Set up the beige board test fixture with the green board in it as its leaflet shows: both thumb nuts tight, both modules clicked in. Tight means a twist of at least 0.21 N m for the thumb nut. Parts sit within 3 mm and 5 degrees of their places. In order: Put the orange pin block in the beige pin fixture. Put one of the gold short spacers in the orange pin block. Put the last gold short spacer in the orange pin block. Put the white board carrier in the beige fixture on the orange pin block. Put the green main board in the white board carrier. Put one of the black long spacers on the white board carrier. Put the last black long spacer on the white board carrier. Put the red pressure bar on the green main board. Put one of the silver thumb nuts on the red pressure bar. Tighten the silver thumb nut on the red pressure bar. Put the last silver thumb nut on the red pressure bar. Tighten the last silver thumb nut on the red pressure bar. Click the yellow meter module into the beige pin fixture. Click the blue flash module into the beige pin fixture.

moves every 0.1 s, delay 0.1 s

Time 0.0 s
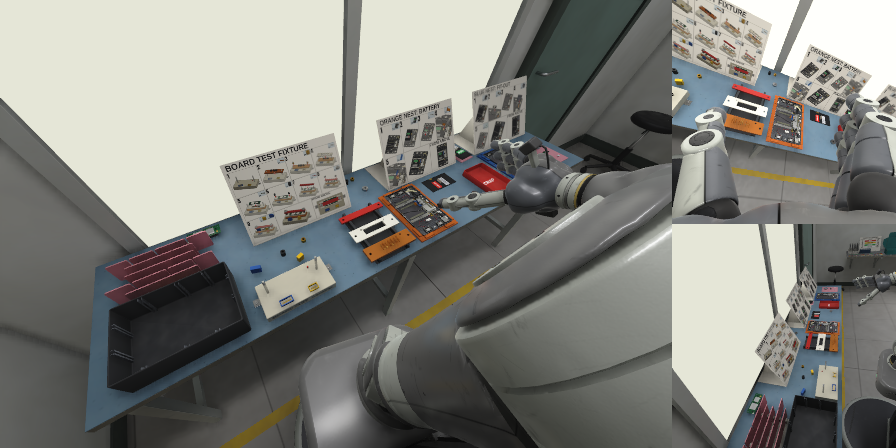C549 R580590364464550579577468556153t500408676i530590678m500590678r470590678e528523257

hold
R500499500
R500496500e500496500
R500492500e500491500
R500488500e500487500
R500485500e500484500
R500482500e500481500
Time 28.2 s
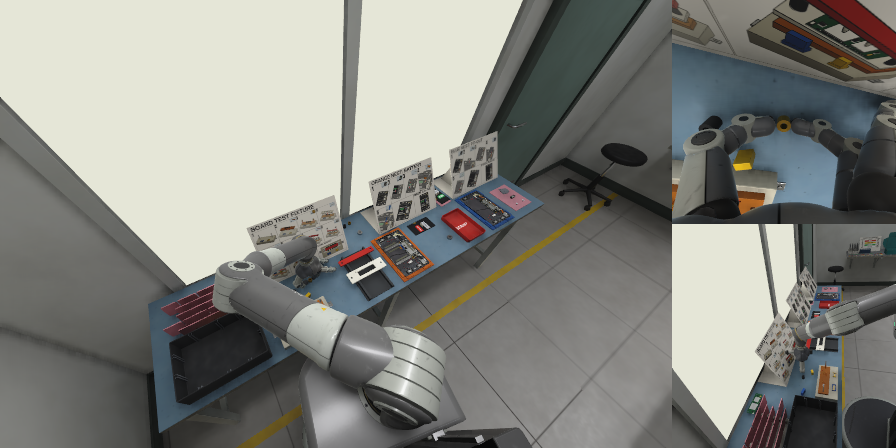C549 R469763390502600501577498564018t500477658i530622659m500518660r470621660e443631317

Rt500500499m500499499
Rt500501498i500501499m500496497r500502498
Rt500504497i500497502m500492495r500498501
Rt500505497i500493506m500491495r500494505
Ri500492506m500492496r500493505
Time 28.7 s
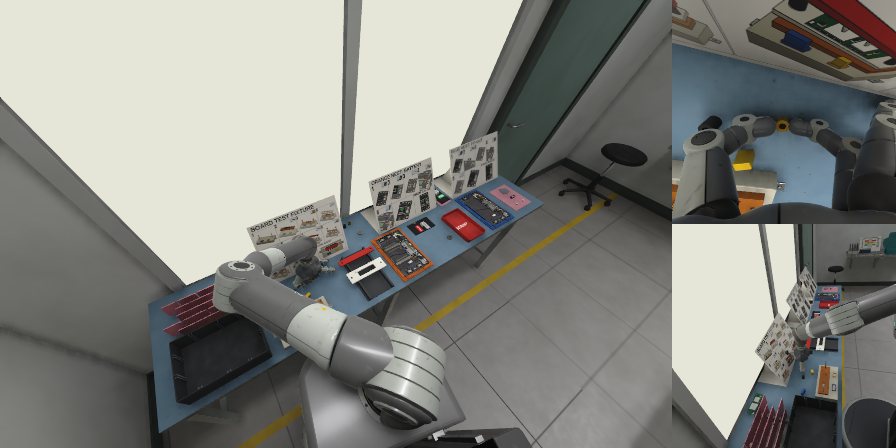C549 R469763390502600501577498564014t500478657i530620661m500515659r470619662e443631317

R500498500t500506498i500494505m500491497r500494504
R500490499500502501500i500494504r500494504
R500479497500504501500i500493505r500492505
R503470494500511500500i500494504m500491496r500492505e493480490
R505466490499519500500i500495503m500491495r500492505e492479486
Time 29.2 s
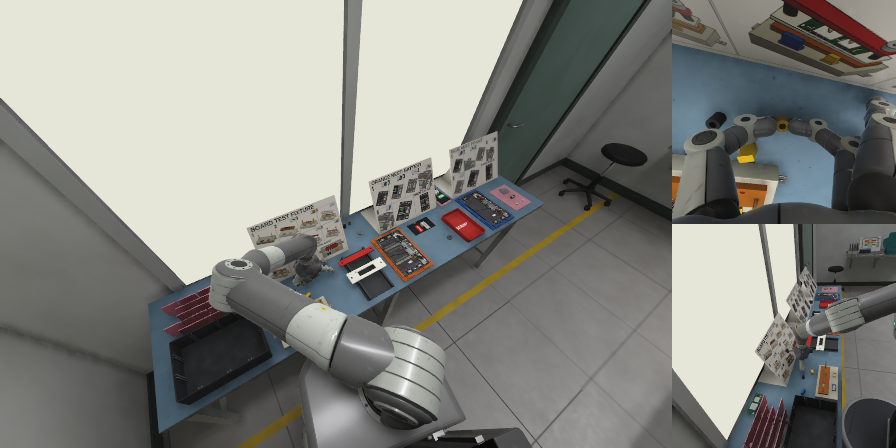C549 R470758390501600502579498562012t500479657i530610669m500515660r470609669e442627316

R507471485499525500500i500498501r500493504
R509477482500529500500i500498501
R511481478500531500500i500497502
R512481474499531500500e493489481
R513480470499531500500r500498501
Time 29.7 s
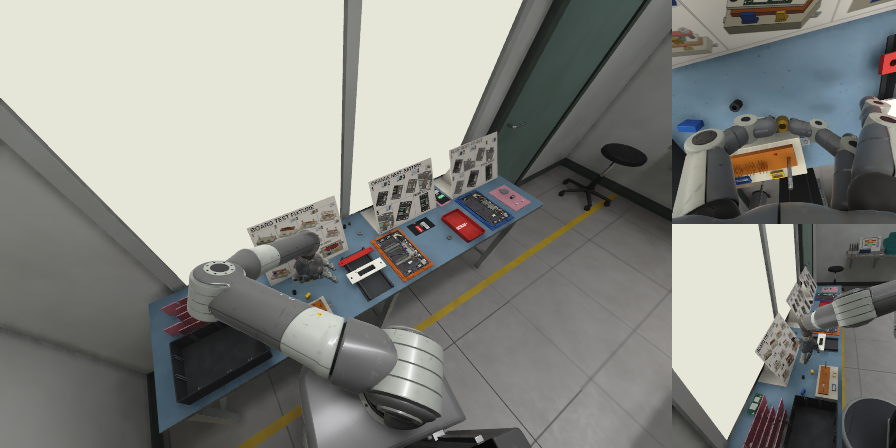C549 R474744381502600501598498517012t500479657i530604672m500515660r470600674e438617307

R514481467499530500500
R514482468499530500500i500501499
R512485470498530500500
R510490473498527499500e496493483
R509495476499523499500i500498501r500499500e496500483
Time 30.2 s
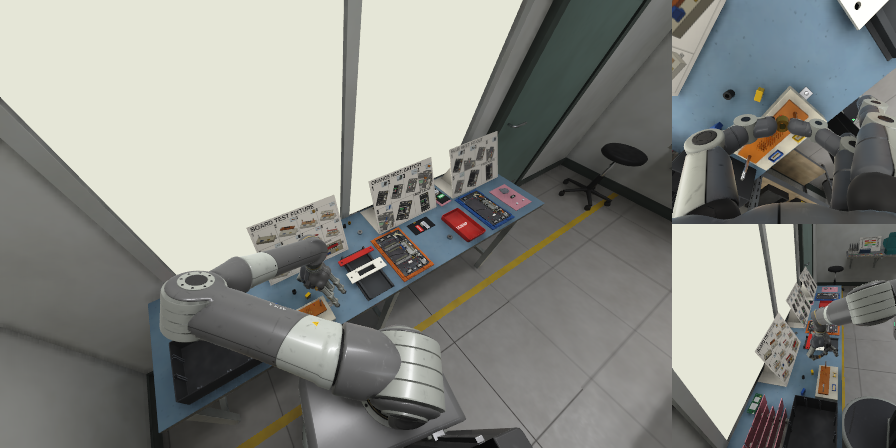C549 R481733364501600499591499459012t500479657i530603673m500515660r470599675e435608296

R506504483500516499500
R504510491500509500500i500497502r500498500
R501508497i500497501r500497501
hold
hold
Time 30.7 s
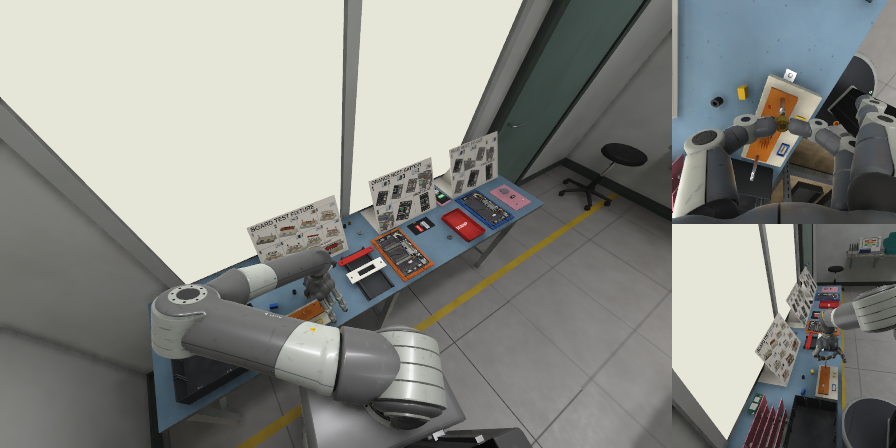C549 R484734356501600499577498436012t500479657i530600674m500515660r470596676e434610291

Ri500497501
hold
Ri500496501
hold
hold
R501504500
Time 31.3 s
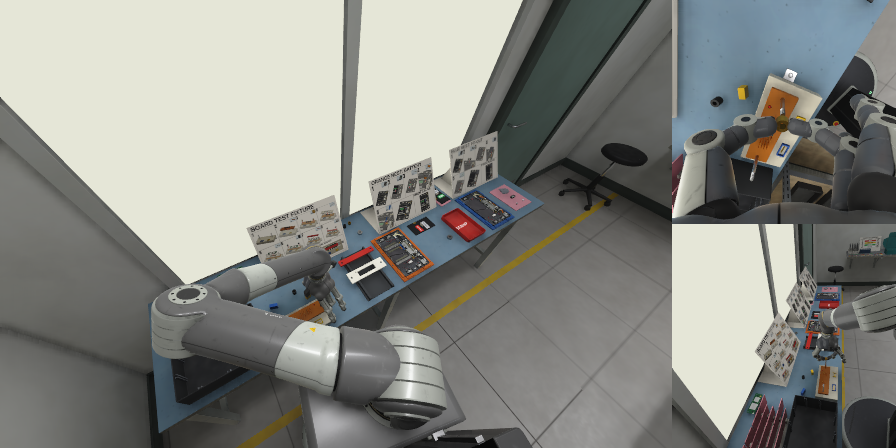C549 R484734356501600499577498436012t500479657i530594676m500515660r470595676e434610291

R502508501
R501509501
R500508500
R500509500500501500500
R501511500
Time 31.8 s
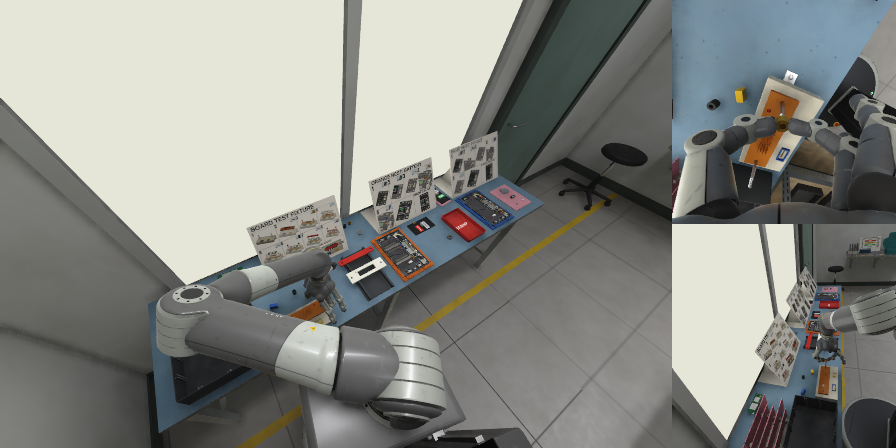C549 R484738356501600499577498436012t500479657i530594676m500515660r470595676e434613292

R501516500
R500520500
R500522500e500521500
R500520500
R500515500
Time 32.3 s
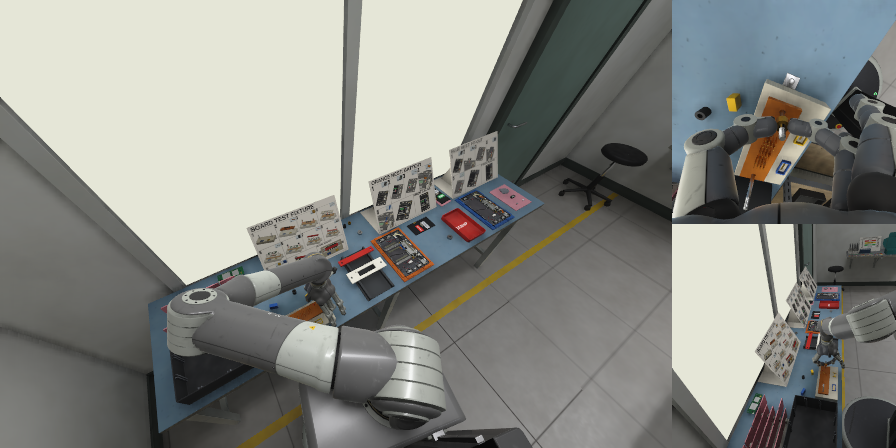C549 R484747356501600498576498435012t500479657i530594676m500515660r470595676e434621293

R500510500
R501505500
hold
hold
R500500500
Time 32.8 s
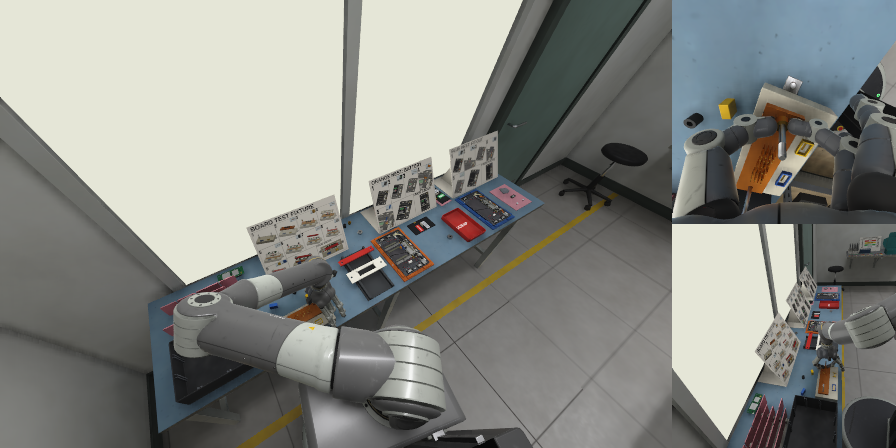C549 R484752356501600499576498435012t500479657i530594676m500515660r470595676e434625294

Rt500504498m500493496
Rt500501500m500497499
R500501500t500499500m500501500
Rt500498500m500502500
Rt500497500m500503500
Rt500496500m500504500
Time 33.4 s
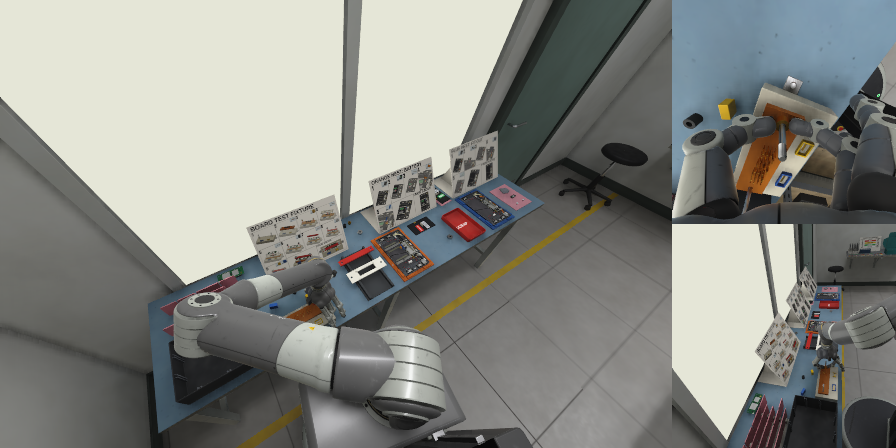C549 R484752356501600499576498435016t500477658i530594676m500517660r470595676e434625294

Rt500494500i500513493m500508500r500514492
Rt500497500i500517491r500517491
Ri500521488m500504500r500517490
Ri500514491r500514490
Ri500511492r500513490
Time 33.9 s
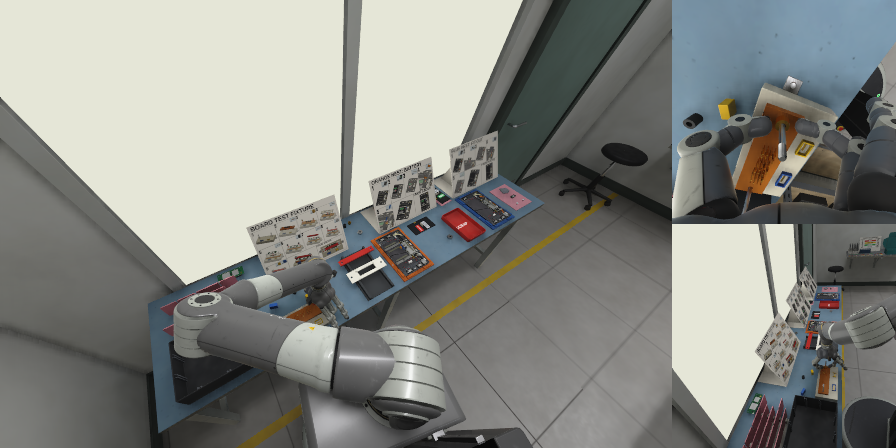C549 R484752356501600499576498435028t500473657i530614665m500524660r470612667e434625294

R500498500i500509493
R501489501501500500500r500506495
R503478503502500500500
R509471508506501502500
R515469514510502504500t500501500e500486499
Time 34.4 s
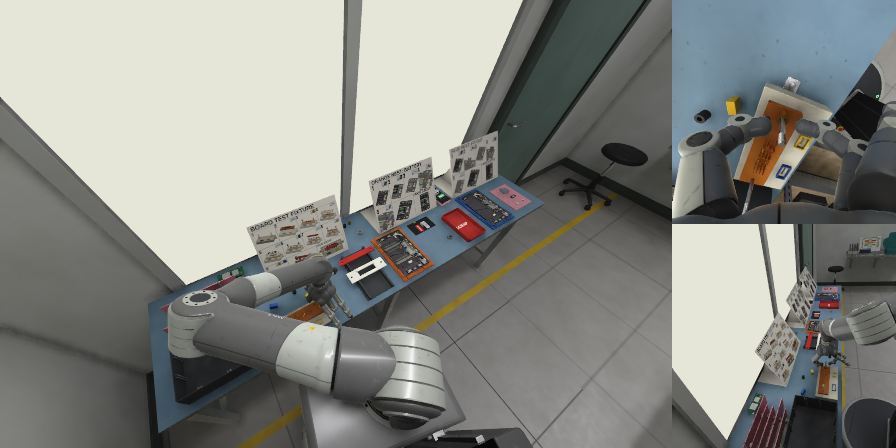C549 R485746357501600502576501435028t500473658i530625657m500524660r470624657e434621293

R521475522513504505500e501497504
R525482527514505507500
R529485532513506507500
R531485536512507507500m500499499
R532486536511508507500m500499500e512513534
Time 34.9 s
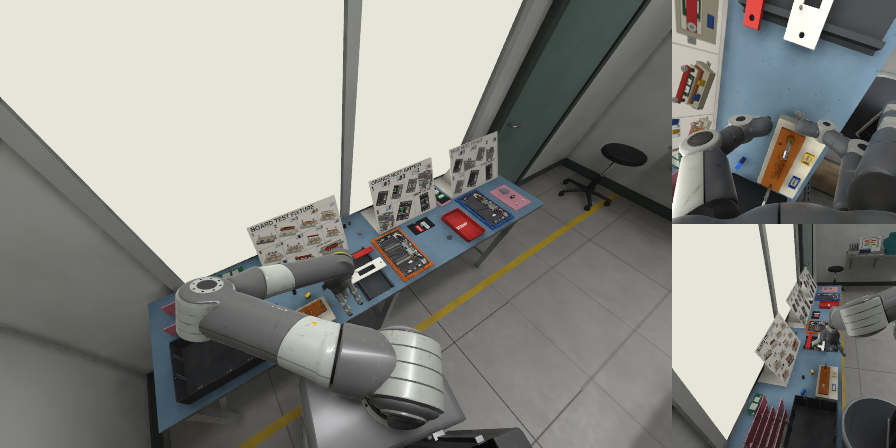C549 R498734372491596526569525432028t500474658i530625657m500524660r470624657e435619300

R532485536510508506500e512511532
R530484536510507504500e514506531
R530483535510507503500e515507528
R528485532509507503500
R524486528507505503500
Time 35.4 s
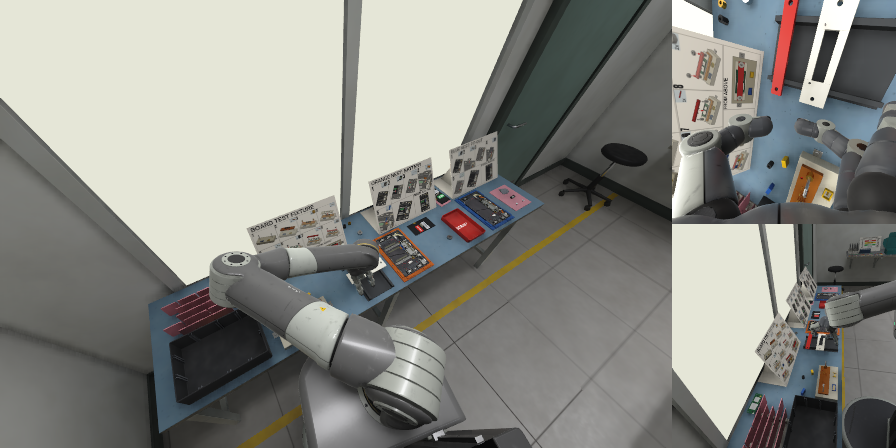C549 R515725393487589545556544429027t500474658i530625657m500523660r470624657e443624318

R518489521505504503500
R512492514503503502500
R506496507
hold
hold
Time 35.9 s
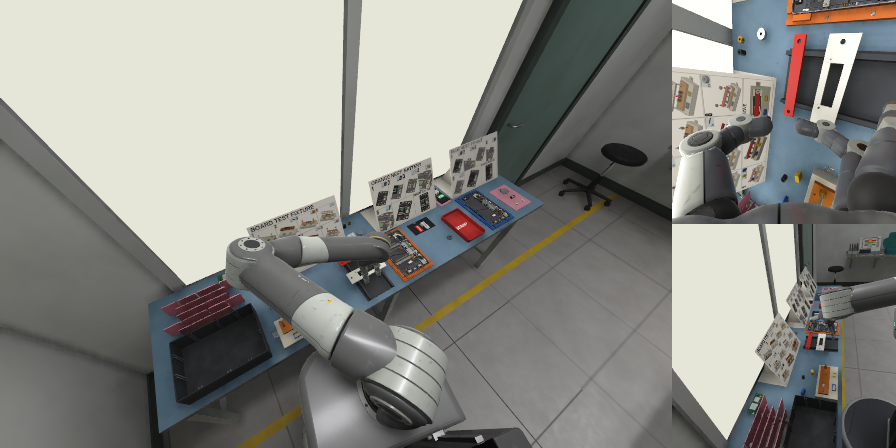C549 R522721402486585551550550429027t500474658i530625657m500523660r470624657e449624328

hold
B504500497
B516500488
B531499476
R500502503500500500500 B544499467
B550498463
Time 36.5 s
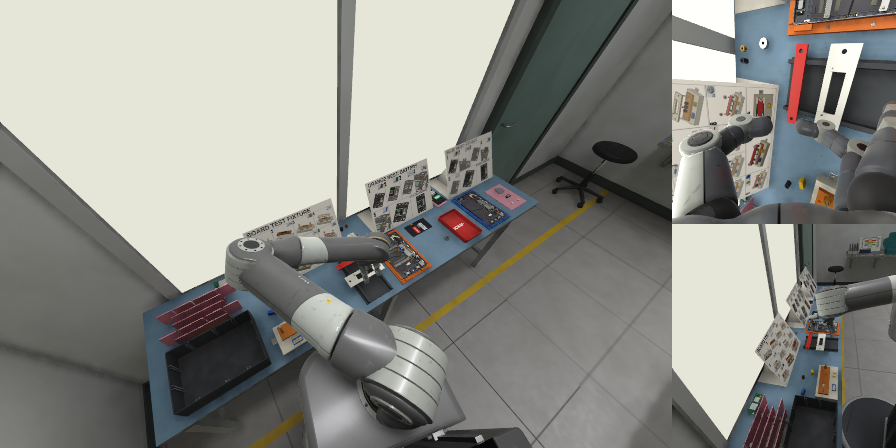C549 R522720402487585551550550430027t500474658i530625657m500523660r470624657e449624329

B550498462
B544499467
B534499476
R500499499 B518500486
R500498498
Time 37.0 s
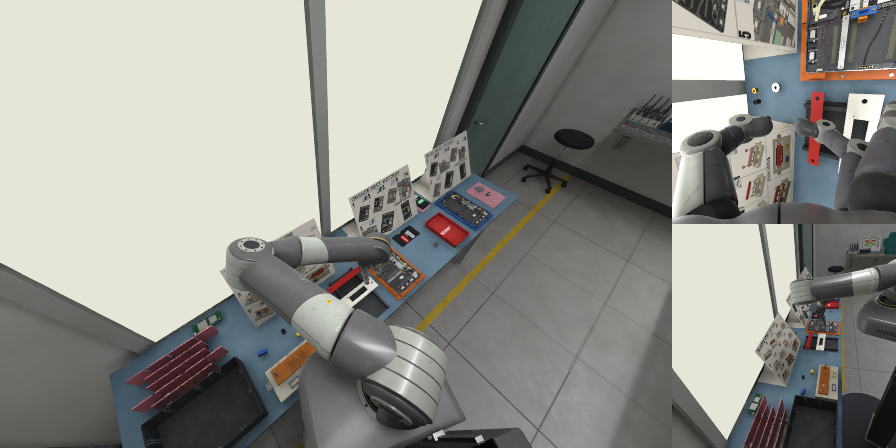C549 R523721401486585551550550429027t500474658i530625657m500523660r470624657e449624327

hold
hold
hold
hold
hold
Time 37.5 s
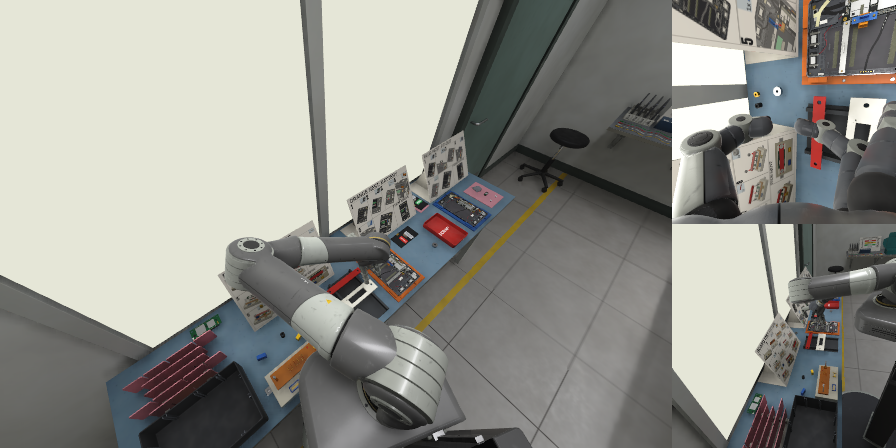C549 R522721401486585551550550430027t500474658i530625657m500523660r470624657e449624327

hold
hold
R499501502
R495505507499497497500
R489510515498493495500
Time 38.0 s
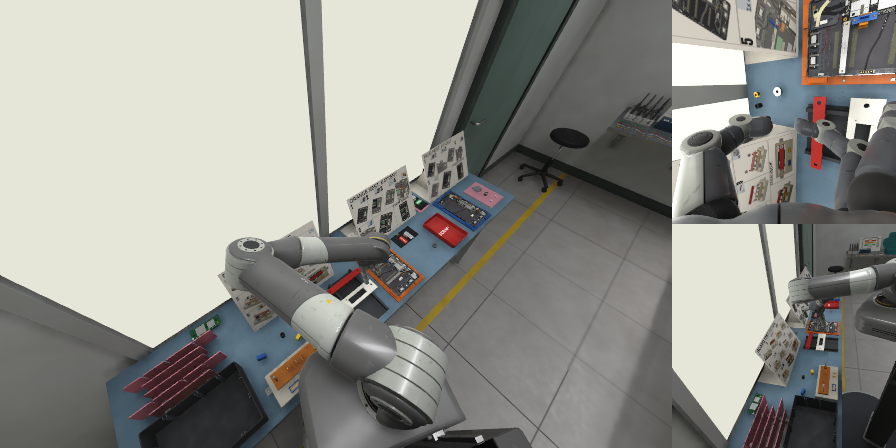C549 R522721402486585551550550430027t500474658i530625657m500523660r470624657e449624328

R481516525497490492500
R477520533496487490500e499517496
R474522537496484489500e503519501
R474523538495482489500e508519507
R474522540494481490500e513516514
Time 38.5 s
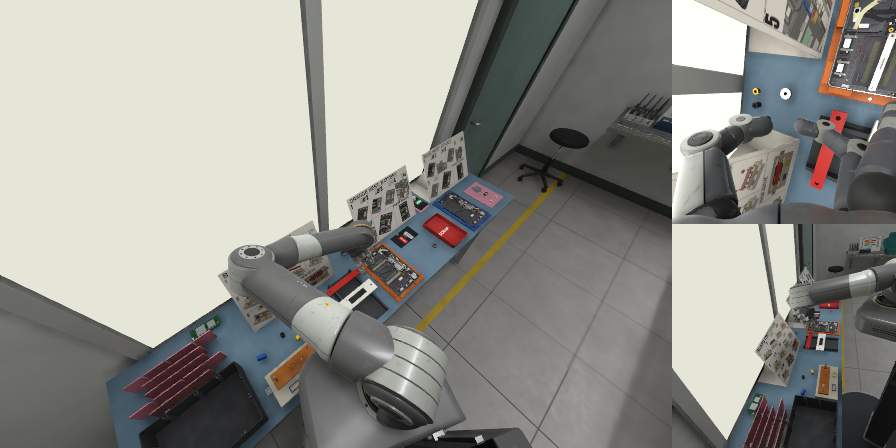C549 R512730416490590543571537440027t500474658i530625657m500523660r470624657e449630327

R474521541492480491500e518515519
R476518537490484491500e520514520
R478514531489489492500e522512521
R480513525489493492500
R484514521489497492500
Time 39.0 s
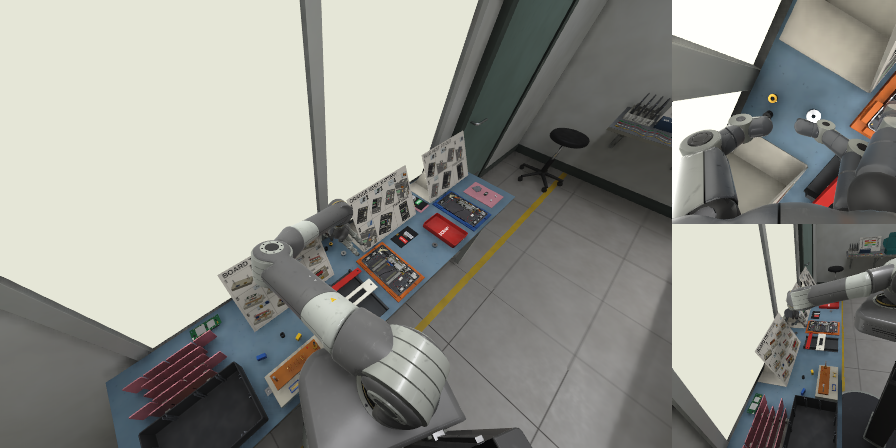C549 R498742436495597523592513463027t500474658i530625657m500523660r470624657e460639338

R487516515491499494500
R492518508495499496500
R496514504
R498506501500500500500
R499501500
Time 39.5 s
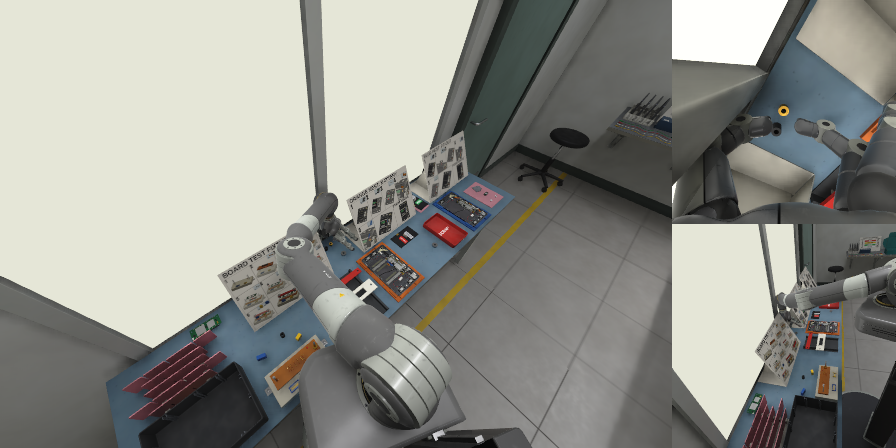C549 R492751443506599509594498465027t500474658i530625657m500523660r470624657e471646346

hold
hold
hold
R501506500502499499500
R502512499505499499500
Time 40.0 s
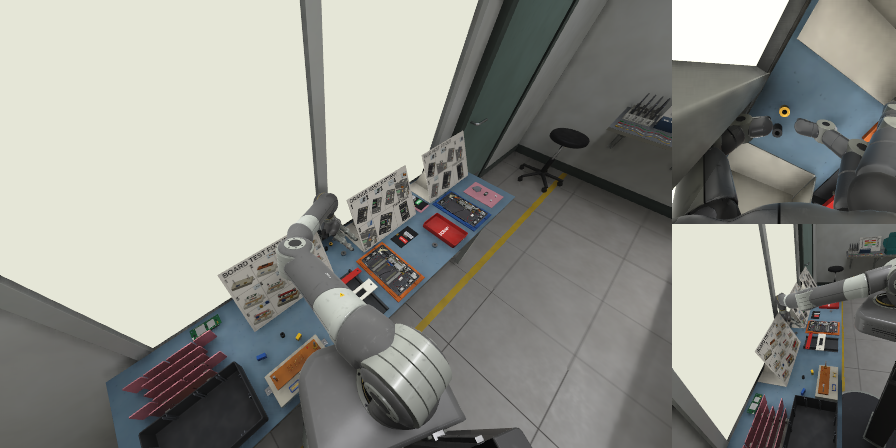C549 R492751443505599510594498465027t500474658i530625657m500523660r470624657e471647346

R501515498504500499500
R500515499e502513496
R500514501
R501513500
R500511500501500500500
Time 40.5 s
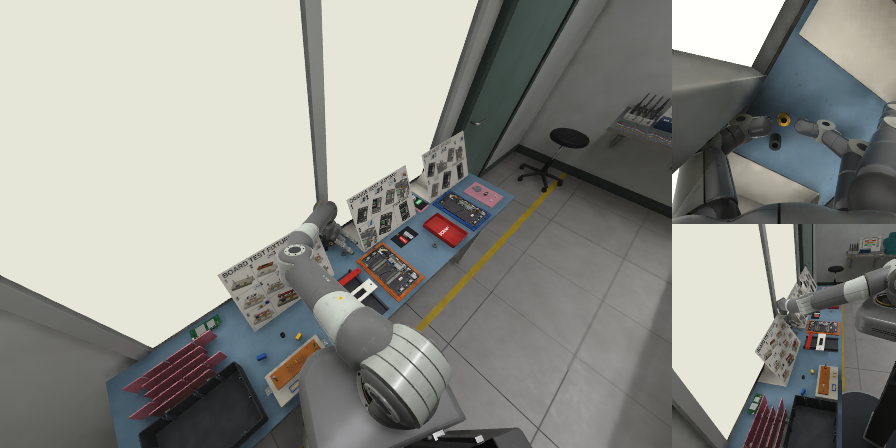C549 R493759443507599514594498465027t500474658i530625657m500523660r470624657e471652344

R500511499
R500507500
hold
hold
hold
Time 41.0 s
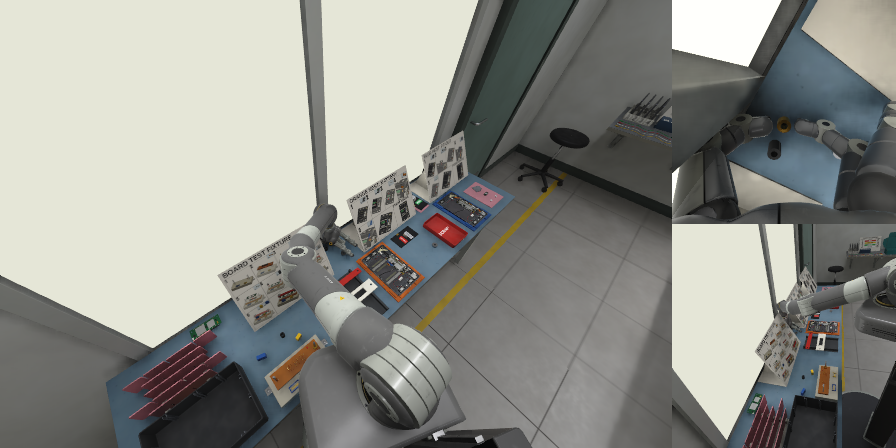C549 R493763443507599514594498465027t500474658i530625657m500523660r470624657e473654344

R500500500t500505500m500495500
R500501500
Rm500495500
Rt500503500m500495500
Rt500503500m500495500
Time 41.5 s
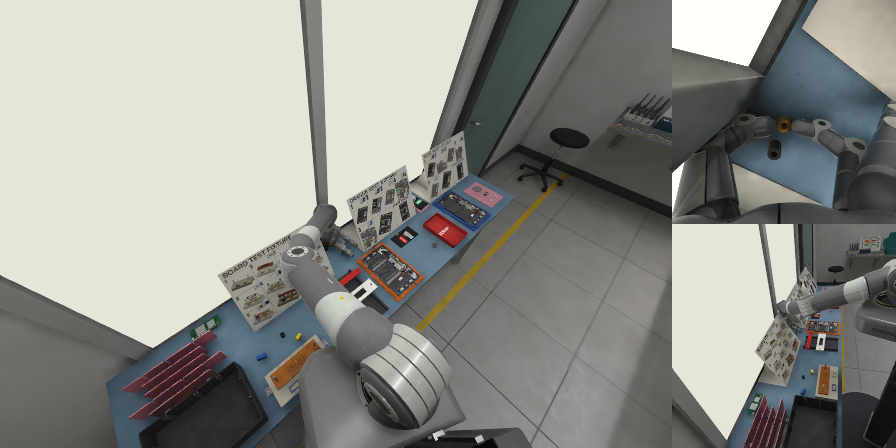C549 R493763443507599514594498465017t500478658i530625657m500518660r470624657e473654344

Rt500503500m500495500
Rt500500499m500498499
Rt500502498i500497503m500495496r500497503
Rt500504497i500493506m500491494r500494505
Rt500505497i500493506r500493506
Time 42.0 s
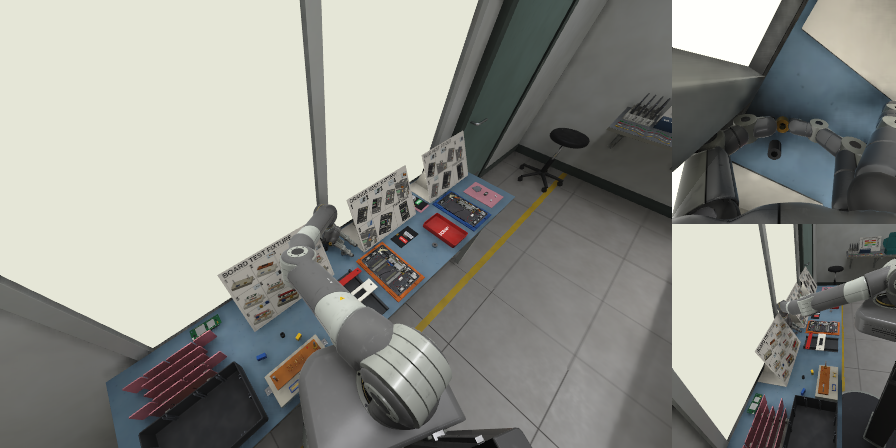C549 R493763443507599514594498465013t500479657i530623658m500515659r470623658e473654344

Rt500506498i500492506m500491497r500492506
Ri500492506r500492506
Ri500492506r500492506
Ri500492505m500491496r500492506e500493504
R500501500i500492505e501485508
